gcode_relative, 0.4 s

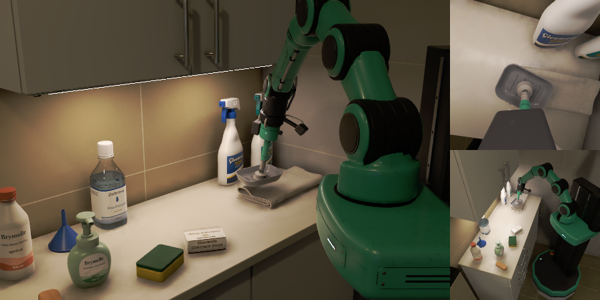R 208 -539 67, 14 -18 -97, -46 -88 10, 0. Camera 316 775 534, -1 -96 -28, -100 1 0

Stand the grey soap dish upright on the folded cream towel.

G91 G1 X-59.4 Y-49.7 Z-6.7 A0.3 B0.9 C13.6 S0.0
